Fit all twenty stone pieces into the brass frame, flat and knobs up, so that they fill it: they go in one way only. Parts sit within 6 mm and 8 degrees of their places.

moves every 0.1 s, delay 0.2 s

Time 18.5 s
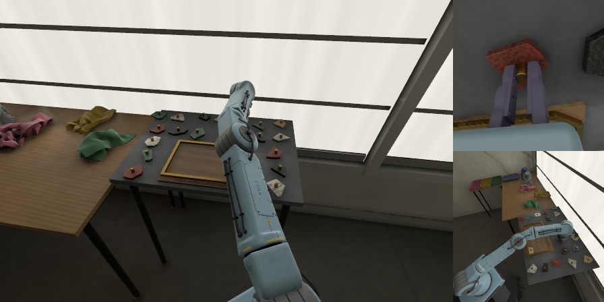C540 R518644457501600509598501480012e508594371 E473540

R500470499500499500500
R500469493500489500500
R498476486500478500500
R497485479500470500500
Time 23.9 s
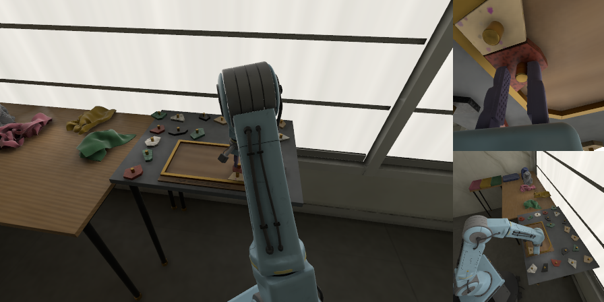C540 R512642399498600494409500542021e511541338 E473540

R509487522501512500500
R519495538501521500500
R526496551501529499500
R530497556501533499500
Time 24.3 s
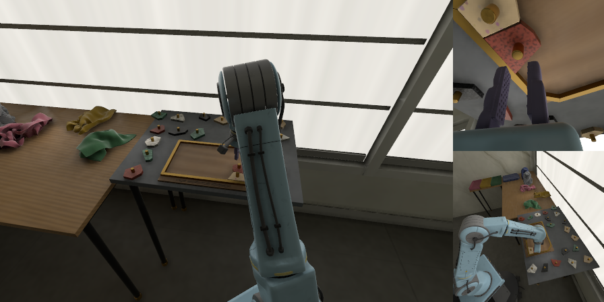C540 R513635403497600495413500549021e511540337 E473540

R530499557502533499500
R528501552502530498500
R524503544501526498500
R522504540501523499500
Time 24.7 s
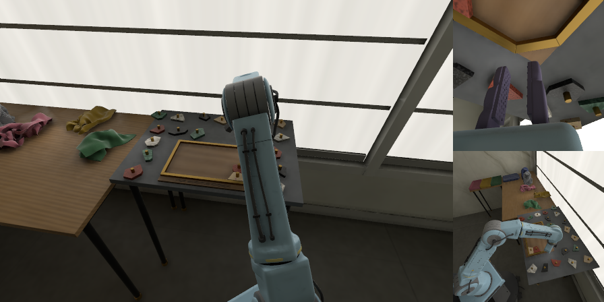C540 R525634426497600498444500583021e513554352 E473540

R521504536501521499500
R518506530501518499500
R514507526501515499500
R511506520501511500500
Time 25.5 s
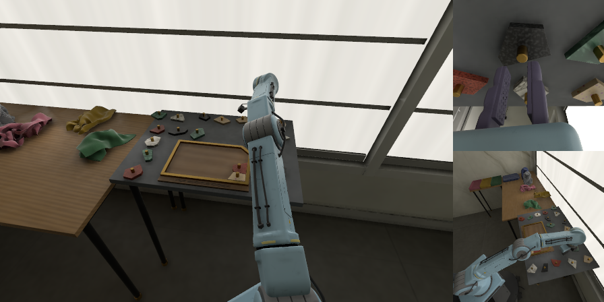C540 R539638452500600500495500600021e527587371 E473540

hold
R499509501
R498517501499500500500
R498518500
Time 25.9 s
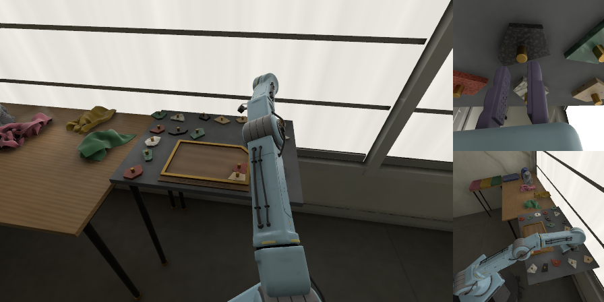C540 R539638452500600501494499600021e527587371 E473540

R499511499
R500507499
R500504499500500501487
hold
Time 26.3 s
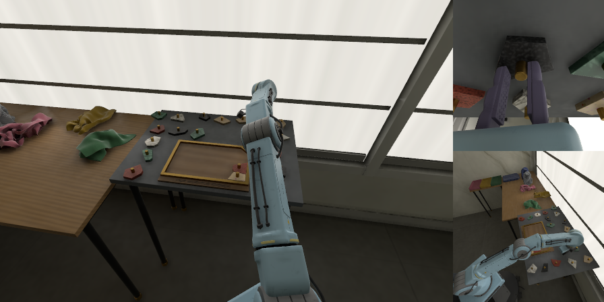C540 R539644452500600500494500600021e526589372 E473540

hold
hold
hold
hold
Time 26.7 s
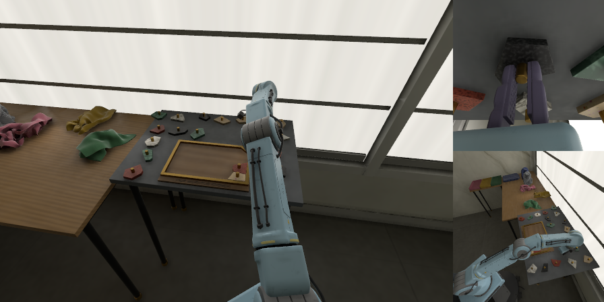C540 R539645452500600500494500600012e526589372 E473540

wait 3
R500498500
R500495500
R500483500
R499471499500498499500
R493470490500492500500
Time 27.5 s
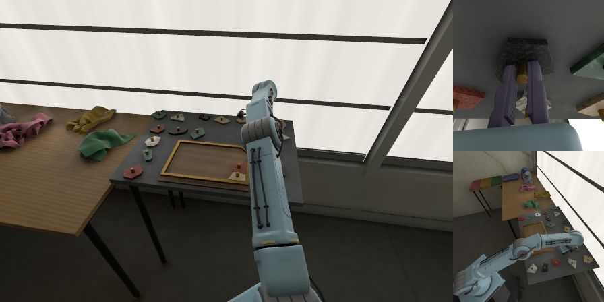C540 R539643452499600500494500600012e526588372 E473540

R486477481500485500500
R480484473500479500500
R478491469500475500500
R476495466500474500500
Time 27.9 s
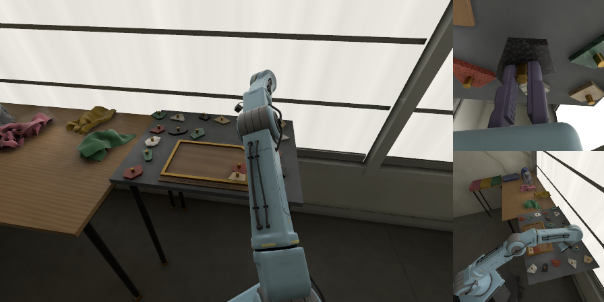C540 R535632447500600500478500598012e522578368 E473540

R473496462499471499500
R468497455499465499500
R465498451500462500500
R462499448500459500500
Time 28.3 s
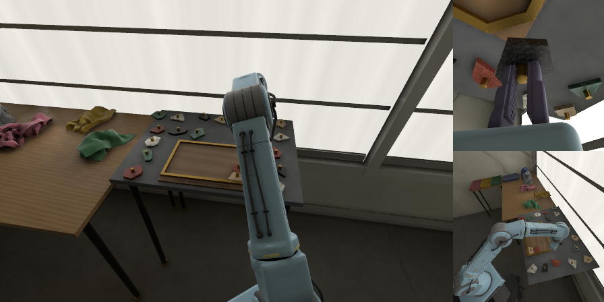C540 R524630431500600500440500580012e513558355 E473540

R463501448499459500500
R463503446499458500500
R467504451500462500500
R474503461500470500500
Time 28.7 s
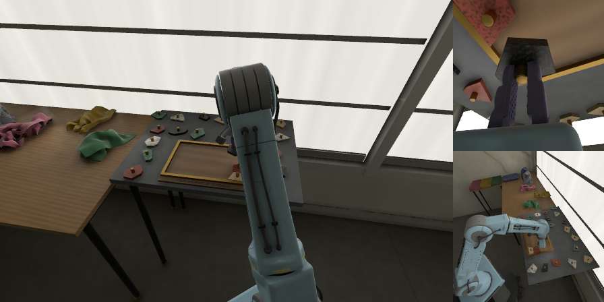C540 R507631408500600500404500529012e510541339 E473540

R482509473499480500500
R490520485499489500500
R497522495500496500500
R500512499
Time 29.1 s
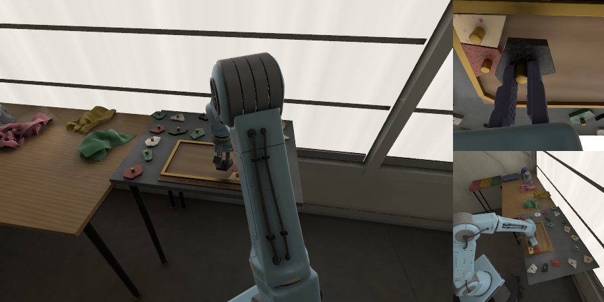C540 R497634393500600500401500489012e509534329 E473540

R500502500
hold
hold
R501500499
R502501498501500500500
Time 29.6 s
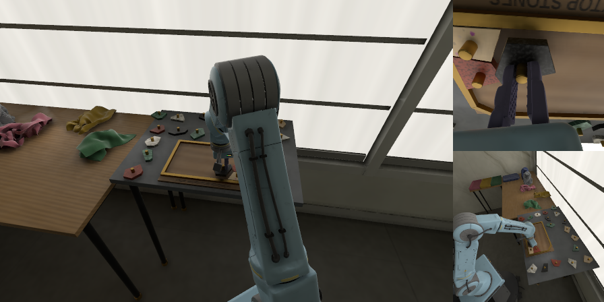C540 R497639392500600500401500487012e508536330 E473540

R503503498502500500500
R502504499
R500505500
R500505499
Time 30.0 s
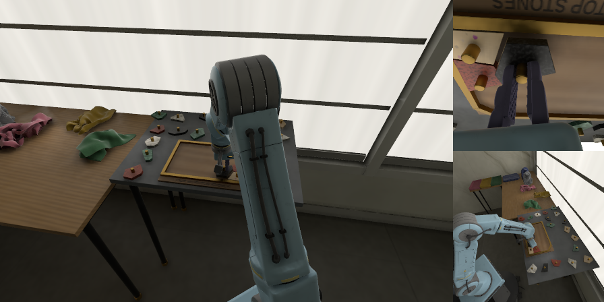C540 R498640392500600502401500487012e508535330 E473540

R501504498
R501504498
R501503498
R501502499
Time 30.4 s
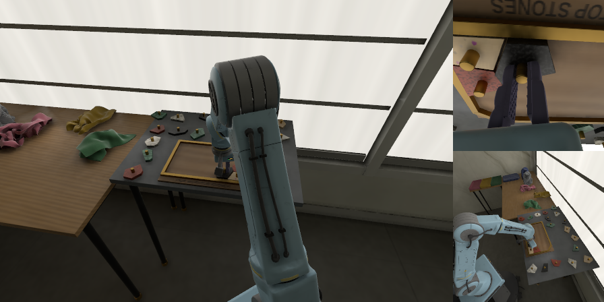C540 R498642391500600502401500488012e508536331 E473540

R501502500
hold
hold
R500501500500500500514
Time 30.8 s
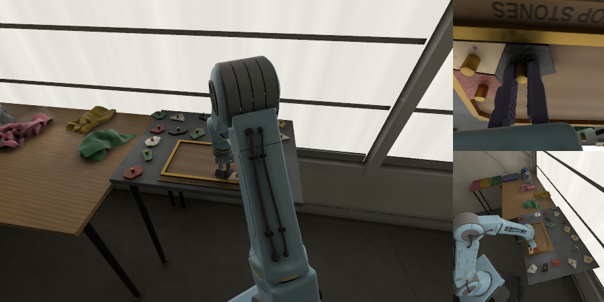C540 R498643391500600502401500488012e508536331 E473540

R500501500500500500509
hold
hold
hold
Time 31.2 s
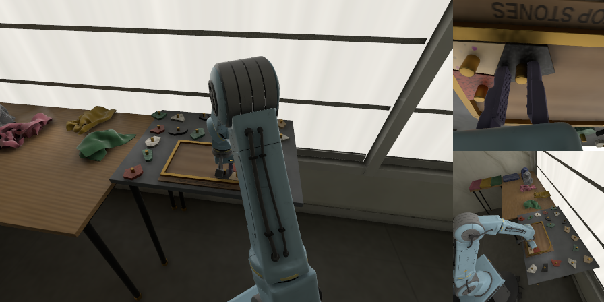C540 R498643391500600502401500488021e508536331 E473540

hold
R500498500
R498486500
R494475500500502500500
R484479505500510500500
R472490512498519500500
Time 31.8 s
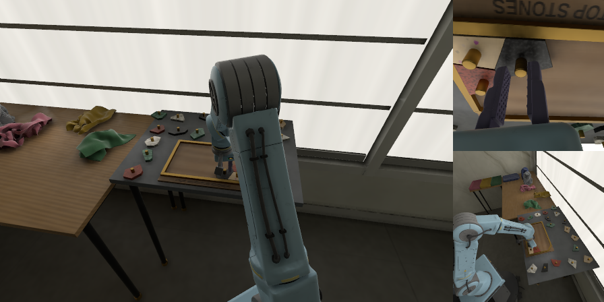C540 R497639391500600502401500488021e508535330 E473540

R456495519497530500500
R446496523497538500500
R441496526497541501500
R442497527497541502500
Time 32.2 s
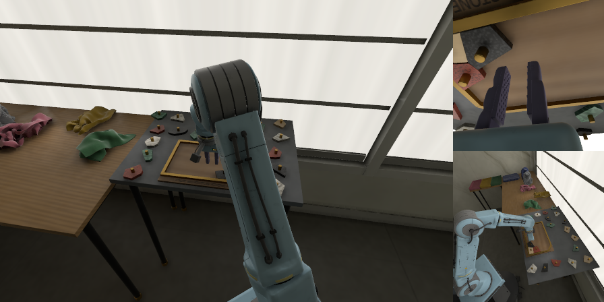C540 R483634397500600499403500523021e501537330 E473540

R443498526497541503500
R442500525498542503500
R443501525498542503500
R444503525499541503500
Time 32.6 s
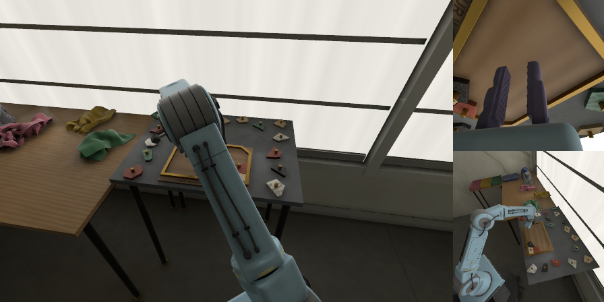C540 R458633408496600496434501575021e484551337 E473540

R451505522500537504500
R456505519500533504500
R461505518500530503500
R465509516501527503500
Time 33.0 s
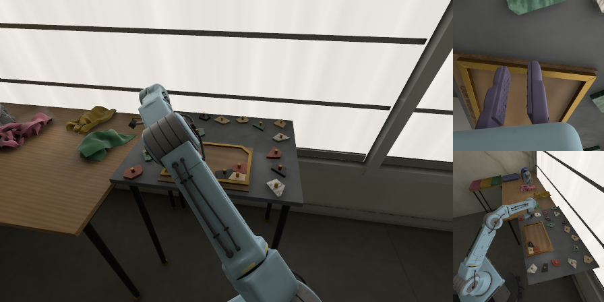C540 R434634418490599498487501599021e472569343 E473540

R475509511501519502500
R488505506501509501500
R499502504501503501500
hold
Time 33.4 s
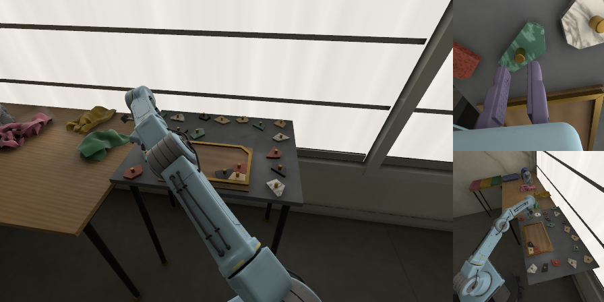C540 R421637422487599502521501598021e468588350 E473540

hold
R500509498
R500516496
R499517496
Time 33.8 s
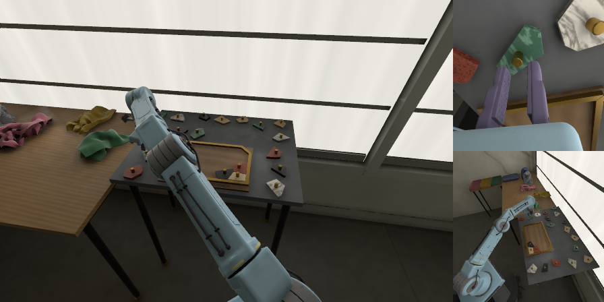C540 R421637423487599503523500597021e468589350 E473540

R499512498
R500507499
R500504500500500500486
R500501500
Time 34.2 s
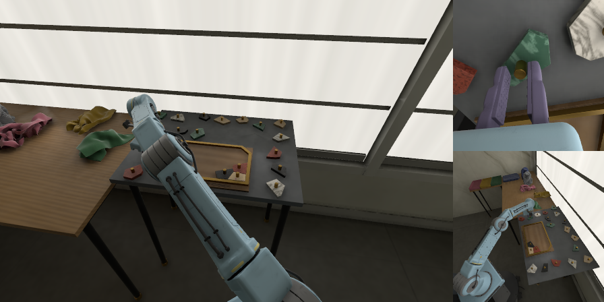C540 R421644422486599503523500597021e466587348 E473540

hold
hold
hold
hold
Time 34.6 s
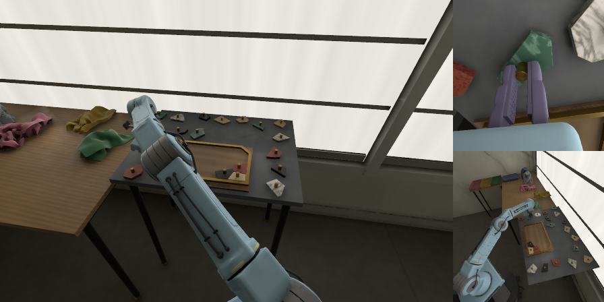C540 R421644422486599503523500597012e466587348 E473540

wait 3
R500499500
R500496500
R500483500
R502470499500499501500
R513468497500493500500
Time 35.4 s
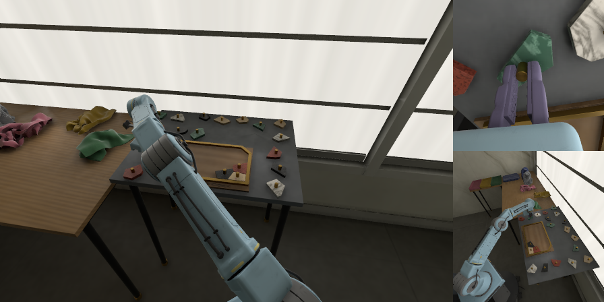C540 R421643422487599503523500597012e466587348 E473540

R526475493500487500500
R539484489500481500500
R547491486500477500500
R552495485500475499500
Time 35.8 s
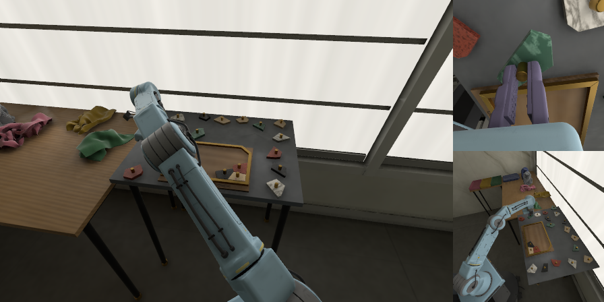C540 R429631420485599502509500600012e469577346 E473540

R554497483499473499500
R555498483499472500500
R557499483500472500500
R557500483500473499500
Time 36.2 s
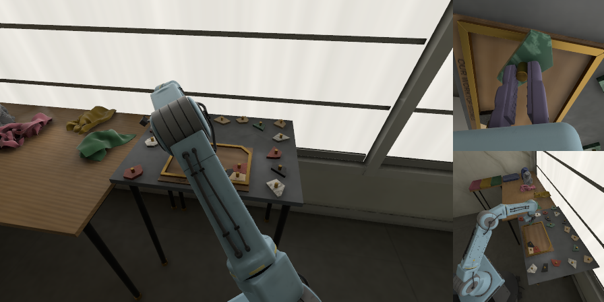C540 R451629413486599496470500595012e479558340 E473540

R556501483499473499500
R556503484499472500500
R557505484500472500500
R549505486500477499500
